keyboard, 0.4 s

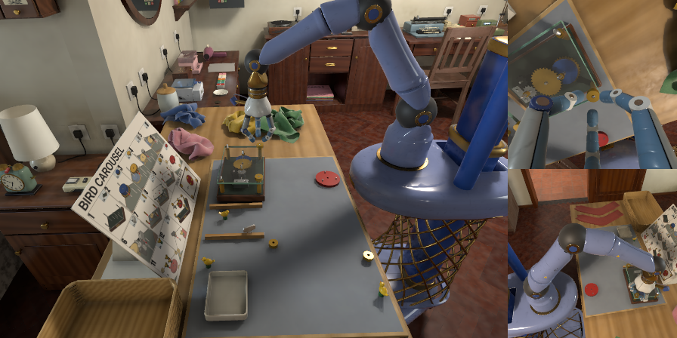R 2 523 914, 0 100 0, 85 0 52, 27, tips 0 -23 145, 18 10 145, -18 11 145. Base. Camera 648, -2 58 81, 100 3 0

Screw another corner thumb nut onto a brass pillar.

> d4 r8 s42 q23 z9 thumb 0 -3 2 index 4 2 2 middle -5 2 2
